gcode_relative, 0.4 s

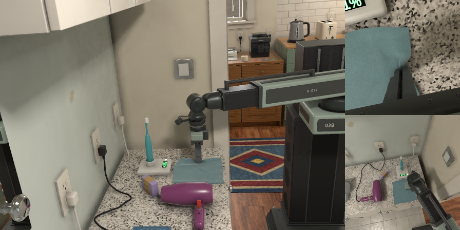R 240 -617 15, -2 -1 -100, -100 3 2, 4. Camera 1523 -555 714, -93 -11 -36, -9 99 -8

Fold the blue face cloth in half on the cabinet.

G91 G1 X8.7 Y-0.1 Z13.2 A-0.6 B15.8 C-0.1 S0.0
